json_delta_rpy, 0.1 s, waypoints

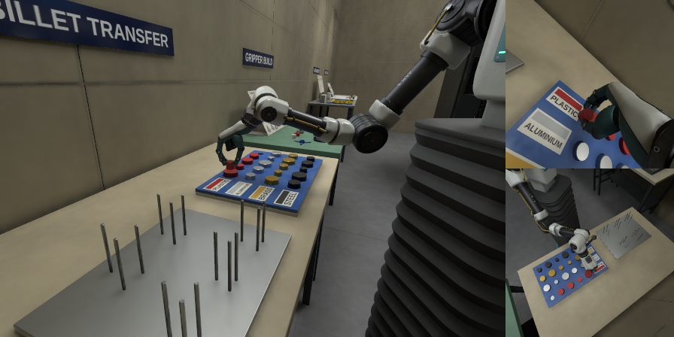R 545 -388 78, 0 0 -100, 89 -46 0, 20, tips 15 29 124, 24 64 125, 6 64 125, -10 42 56, -22 42 51. Base. Camera 613 395 339, -17 -93 -34, -99 17 3

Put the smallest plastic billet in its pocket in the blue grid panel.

{"arm": {"position": {"x": -46.5, "y": -93.5, "z": 0.0}, "rotation": {"roll": 0.0, "pitch": 0.1, "yaw": -8.1}, "grip": 0.05, "thumb": {"thumb_x": 2.0, "thumb_y": 21.0, "thumb_z": -7.0}, "index": {"index_x": -1.9, "index_y": -11.5, "index_z": -3.5}, "middle": {"middle_x": -0.3, "middle_y": -10.4, "middle_z": -4.5}, "ring": {"ring_x": -0.4, "ring_y": -0.7, "ring_z": 0.7}, "little": {"little_x": 0.8, "little_y": -1.1, "little_z": 0.8}}, "base": {"forward": 0.1, "left": 0.5, "turn_left": 0.0}}
